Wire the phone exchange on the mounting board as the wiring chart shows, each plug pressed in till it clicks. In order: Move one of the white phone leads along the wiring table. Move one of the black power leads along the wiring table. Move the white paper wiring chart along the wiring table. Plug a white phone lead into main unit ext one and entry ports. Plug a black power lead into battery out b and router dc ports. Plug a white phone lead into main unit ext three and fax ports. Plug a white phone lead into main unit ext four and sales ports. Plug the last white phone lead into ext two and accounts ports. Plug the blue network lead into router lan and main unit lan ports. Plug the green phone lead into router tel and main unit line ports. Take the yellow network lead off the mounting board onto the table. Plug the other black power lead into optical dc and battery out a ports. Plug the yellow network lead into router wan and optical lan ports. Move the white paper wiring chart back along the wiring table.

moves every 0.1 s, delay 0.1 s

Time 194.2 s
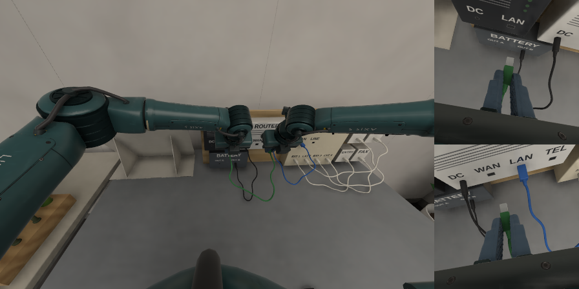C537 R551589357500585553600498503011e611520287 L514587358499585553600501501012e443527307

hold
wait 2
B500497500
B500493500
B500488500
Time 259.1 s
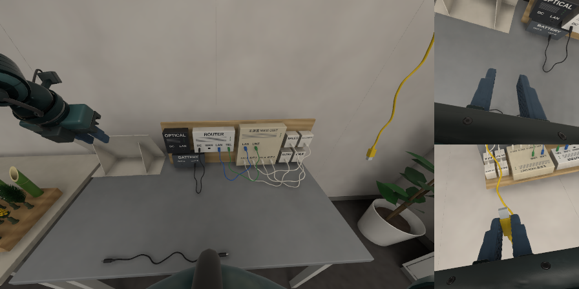C537 R613483329490579560401498486014e622504253 L418557334494584554600501509031e369528253

R458512501498488500500 L454506473500483500500
R458511501498488499500 L452505472500483500500
R458511501498487499500e497497505 L452504472500483500500
R457511502498487500500e497498505 L453505472500484500500
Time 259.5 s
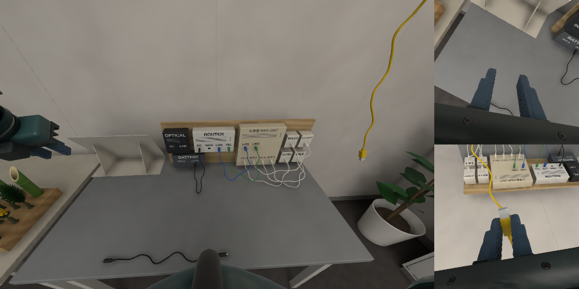C537 R594488330480581555405498468014e622505256 L397560322481584551594501533031e365536238

R458511501498488500500e496497507 L457505474500485500500
R459511501498488499500e494496509 L462505477499486501500
R460511501498488499500e493495510 L471503482499489501500
R460511502498488499500e493495511 L479501487500492500500
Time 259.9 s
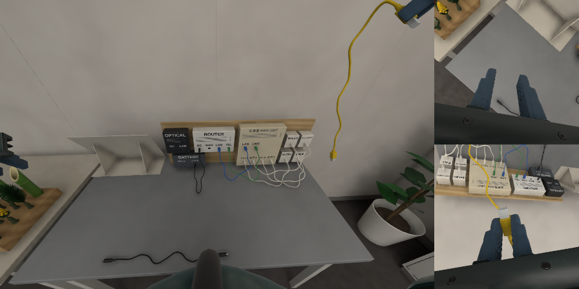C537 R575493330472583548413498451014e621503259 L379561312470584545585501553031e365544224

R459511502498488499500e491493512 L489500493
R458510501498488499500
R459511500498488499500
R459512500499488499500
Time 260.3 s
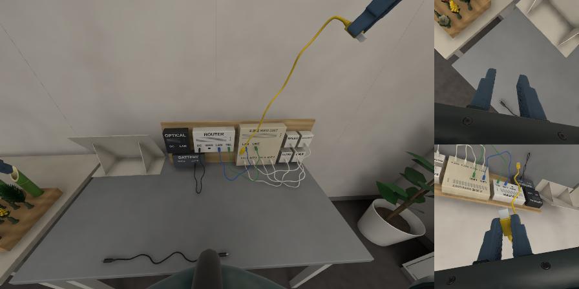C537 R557498331466585539423498436014e617501264 L375562309468584544582501557031e366546221

R459511500499488499500
R458510500499488498500
R458511501499488498500e481490516
R458511502498488499500e480491516
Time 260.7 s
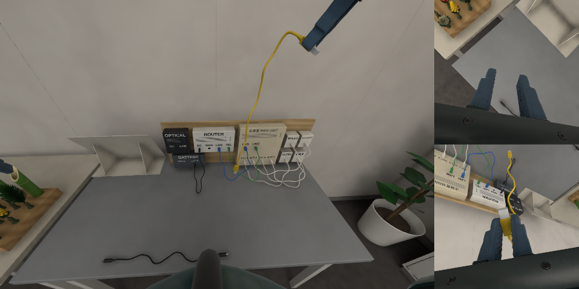C537 R538503331462587531436499423014e610498271 L375562309468584544582501557031e365546221

R459510502498488499500e478492518
R459510501499488498500
R459510502499488498500
R460510502499488499500
